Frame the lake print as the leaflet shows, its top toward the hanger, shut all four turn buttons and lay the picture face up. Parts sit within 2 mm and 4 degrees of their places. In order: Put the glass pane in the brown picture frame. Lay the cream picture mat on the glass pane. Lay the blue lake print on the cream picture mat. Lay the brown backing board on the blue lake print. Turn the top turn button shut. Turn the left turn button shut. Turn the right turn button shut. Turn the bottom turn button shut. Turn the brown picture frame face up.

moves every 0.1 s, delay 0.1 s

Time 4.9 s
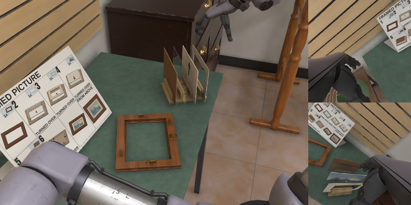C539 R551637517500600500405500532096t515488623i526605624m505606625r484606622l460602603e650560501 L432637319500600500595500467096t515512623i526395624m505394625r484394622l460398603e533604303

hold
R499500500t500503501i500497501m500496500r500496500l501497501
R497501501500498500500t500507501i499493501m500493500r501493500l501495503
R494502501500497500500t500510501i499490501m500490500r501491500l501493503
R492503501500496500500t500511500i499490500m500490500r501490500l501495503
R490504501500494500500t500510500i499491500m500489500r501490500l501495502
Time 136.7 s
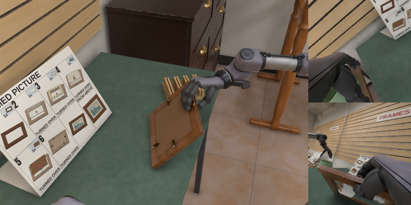C539 R526667451451568446421439494012t517534624i522562626m505560626r488560621l469561609e646636467 L432670319500600500595500467096t515512623i526395624m505394625r484394622l460398603e533637303

hold
R499499500
hold
hold
R500497501500500499500
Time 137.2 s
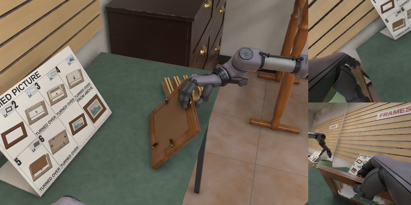C539 R524666451452569446420440494012t517534624i522562626m505560626r488560622l469561609e645638465 L432670319500600500595500467096t515512623i526395624m505394625r484394622l460398603e533637303

R500495500501501497500t502529487i498478491m500490495
R499493500501501496500
R499492499500501494500
R498489500500501493500
R498488500500501492500
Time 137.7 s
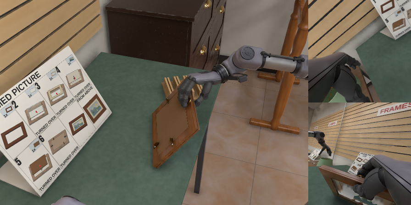C539 R524664451456573447416446495012t516534623i522562626m505560626r488560621l469561609e644638464 L432670319500600500595500467096t515512623i526395624m505394625r484394622l460398603e533637303

R498489500501502491500
R498489499501502491500
R497489500500502491500
R497489500500502491500
R497490499500501491500
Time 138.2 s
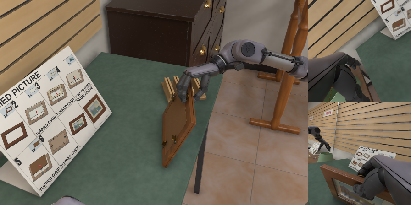C539 R524659451469580449408462497012t516535623i522562626m505560626r488559621l469561609e640641462 L432670319500600500595500467096t515512623i526395624m505394625r484394622l460398603e533637303

R498491498500501491500
R498492499500501491500t503527488m500489494
R497492499501501491500
R497494499501502492500
R497495499500502492500
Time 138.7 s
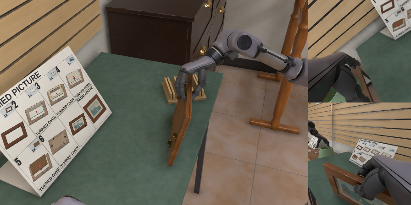C539 R523655450483585450402480499011t515535623i522561626m505560626r488558621l469561609e630645458 L432670319500600500595500467096t515512623i526395624m505394625r484394622l460398603e533637303

R498496499500501492500
R498497500500501493500
R498498501500500495500
R499498501500500497500
R499498501
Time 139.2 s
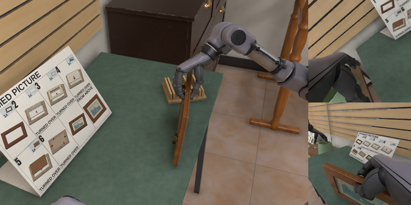C539 R522654450493586450400493502011t515535623i522561626m505560626r488558621l469561609e621648455 L432670319500600500595500467096t515512623i526395624m505394625r484394622l460398603e533637303

hold
hold
R500500500500500498500
R500502499500500496500
R499503498501500495500
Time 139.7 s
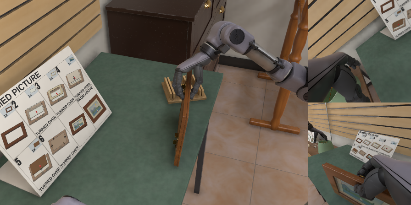C539 R522654450495586450400496502011t515535623i522561626m505560626r488559621l469561609e620648454 L432670319500600500595500467096t515512623i526395624m505394625r484394622l460398603e533637303

R499504498501500494500
R499504498500500495500
R498502499500501495500
R494501501500501495500
R490501502499500494500
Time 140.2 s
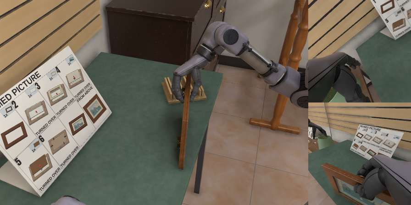C539 R522656449504587450400506503011t514535623i522561626m505560626r488559621l469561609e613650449 L432670319500600500595500467096t515512623i526395624m505394625r484394622l460398603e533637303

R487501502499499493500
R485502502499500493500
R483502502499500492500
R481503502499500491500
R480504502500500492500
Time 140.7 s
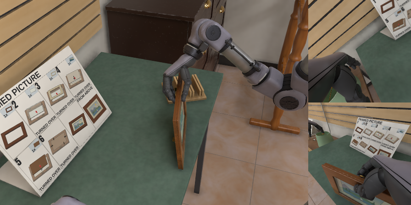C539 R515657450515584448402519502011t515535623i522561626m505560625r488559621l469561609e598649446 L432670319500600500595500467096t515512623i526395624m505394625r484394622l460398603e533637303

R481504502500500493500t505527488m500488494r500499500
R483507503499500493500
R483508503499500494500
R483509503500500494500
R484509502500500494500
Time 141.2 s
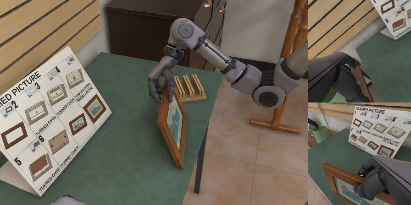C539 R505659451527580447405533501010t516535623i522561626m505560625r488559621l469561609e582644444 L431670319500600500595500467096t515512623i526395624m505394625r484394622l460398603e533637303

R491506501
Rt503526489i498478490
hold
hold
R502503500t502520493i499483494m500491496
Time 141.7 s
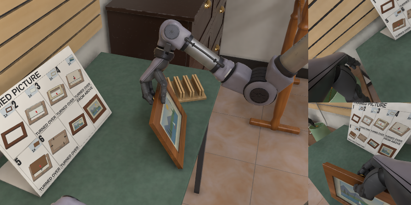C539 R500661451532578447408538501010t516535623i522561626m505560625r488559621l469561609e576641444 L431670319500600500595500467096t515512623i526395624m505394625r484394622l460398603e533637303

R503505500t501507498i500494498m500497499
R501505500501500499500t500499500i500501500m500501500r500501500
R498506500503500498500l500501500
R494506500503500498500m500501500r500502500l500502500
R492504500503500498500t500499500i500500499m500501500
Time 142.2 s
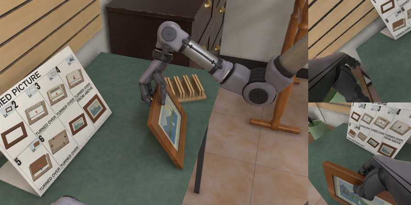C539 R499663451533579449408540502014t516534623i522564626m505561626r488560621l469561609e575641442 L432670319500600500595500467096t515512623i526395624m505394625r484394622l460398603e533637303

R492503500504499498500t500497500i500502500m500503500r500503500l499503500
R492504500504499498500t500496500i500503500m500504500r500503500
R491504501504500498500t500498500
R490505501504499498500
R490504501504499498500m500500499
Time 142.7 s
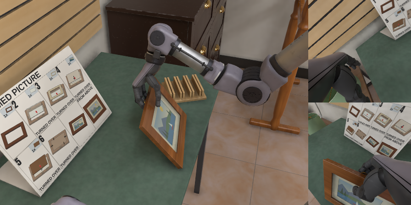C539 R494665452537581454410543504022t516530623i522568626m505567626r488564622l468565609e568638439 L432670319500600500595500467096t515512623i526395624m505394625r484394622l460398603e533637303

R491504501504499498500i500499499
R490505501504499497500i500498499m500499499
R489506500505499497500
R488506500505499497500i500498500m500498500
R488507500505499497500i500498500
